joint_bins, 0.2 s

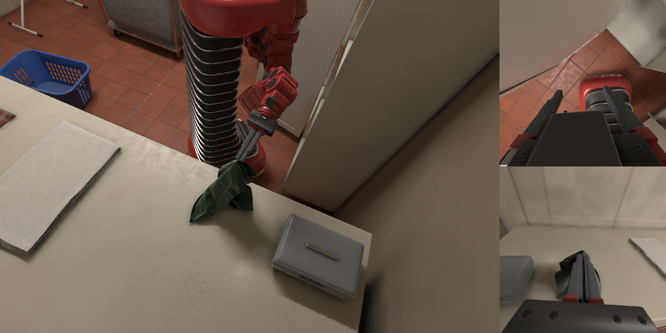R joints 103 18 29 31 22 -38 -146, -248 -671 1137, -75 -57 -34, -61 79 0, 2. L joints -6 4 -34 36 -88 -38 -50, 407 169 697, 0 0 -100, 0 -100 0, 80. Torso joints 566. Camera -451 -1032 1750, 29 45 -84, 92 -38 12

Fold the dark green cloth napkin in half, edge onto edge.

130 128 127 129 129 128 128 9 128 128 128 128 128 128 128 255 128
